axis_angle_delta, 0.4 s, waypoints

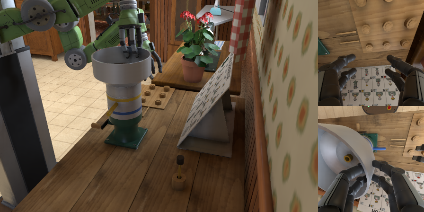R 458 146 291, 19 -22 -96, -15 96 -25, 0, tips 19 -5 146, 18 8 146, -18 6 146, -18 -7 146. L 438 342 142, 34 0 -94, 0 100 0, 69, tips 19 43 146, 18 -43 146, -18 -43 146, -18 42 146. Base. Camera 924 -623 574, -37 79 -48, 90 43 1

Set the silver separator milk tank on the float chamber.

right position: 0.0 0.0 0.0; rotation: -1.00 0.02 0.08 0.3; gripper: 0.6; thumb: 0.0 -0.6 0.0; index: 0.0 0.5 0.0; middle: 0.0 0.5 0.0; ring: 0.0 -0.6 0.0
left position: 0.0 0.0 0.0; gripper: 7.0; thumb: 0.0 0.0 0.0; index: 0.0 -0.1 0.0; middle: 0.0 0.0 0.0; ring: 0.0 0.0 0.0
base: 0.0 0.0 0.0
